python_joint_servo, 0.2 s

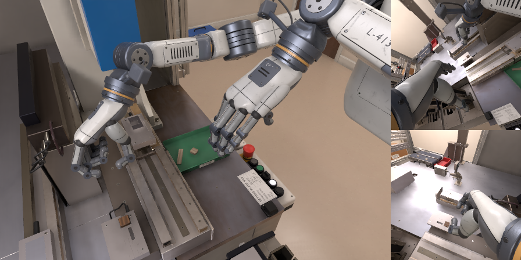R joints 77 20 -50 39 73 -58 15, 677 -126 231, 1 47 -88, 100 2 3, 15, tips 17 26 106, 17 68 108, 6 44 74, -10 40 66, -21 39 59. L joints 102 12 -82 102 66 -97 87, 440 -49 305, 0 0 -100, -100 0 0, 96, tips 15 12 123, 21 -106 124, 4 -106 125, -13 -107 122, -28 -104 102. Torso joints 754. Camera 671 225 632, -32 -65 -68, -89 45 -1
right.servo_j([1.336, 0.357, -0.875, 0.682, 1.274, -1.005, 0.260])
right.gripper.move(0.015)
right.move_thumb(0.017, 0.026, 0.106)
right.move_index(0.017, 0.068, 0.108)
right.move_middle(0.006, 0.044, 0.074)
right.move_ring(-0.010, 0.040, 0.066)
right.move_little(-0.021, 0.039, 0.059)
left.servo_j([1.776, 0.216, -1.438, 1.780, 1.155, -1.686, 1.512])
left.gripper.move(0.096)
left.move_thumb(0.015, 0.012, 0.123)
left.move_index(0.021, -0.106, 0.124)
left.move_middle(0.004, -0.106, 0.125)
left.move_ring(-0.013, -0.107, 0.122)
left.move_little(-0.028, -0.104, 0.102)
torso.move(0.754)

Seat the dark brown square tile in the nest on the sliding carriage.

right.servo_j([1.348, 0.367, -0.912, 0.687, 1.302, -0.998, 0.270])
right.gripper.move(0.016)
right.move_ring(-0.010, 0.041, 0.066)
left.servo_j([1.779, 0.215, -1.433, 1.775, 1.159, -1.689, 1.507])
torso.move(0.740)
